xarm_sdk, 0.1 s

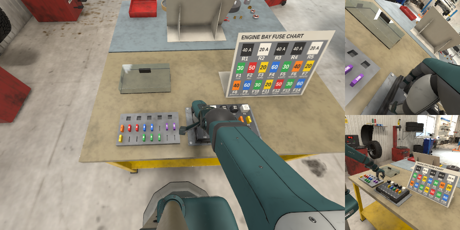R 45 485 103, 0 0 -100, 0 100 0, 20, tips 15 22 125, 15 71 125, 6 44 74. Base. Head 88 62. Camera -57 237 613, 2 47 -88, 100 -4 0
arm.set_servo_cartesian([45.0, 484.9, 103.5, 180.0, -0.2, 179.8])
arm.set_gripper_position(179)
arm.move_thumb(14.6, 22.1, 124.9)
arm.move_index(14.9, 71.0, 125.5)
arm.move_middle(6.2, 43.6, 74.2)
base.move(0.0, 0.0, 0.0)
head.move(88.0, 62.0)

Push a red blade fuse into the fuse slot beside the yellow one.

arm.set_servo_cartesian([44.9, 484.9, 103.5, 180.0, -0.1, 179.8])
arm.set_gripper_position(175)
arm.move_thumb(14.7, 22.1, 124.9)
arm.move_index(14.8, 70.6, 125.4)
arm.move_middle(6.1, 43.8, 74.5)
base.move(-57.4, 0.0, 0.0)
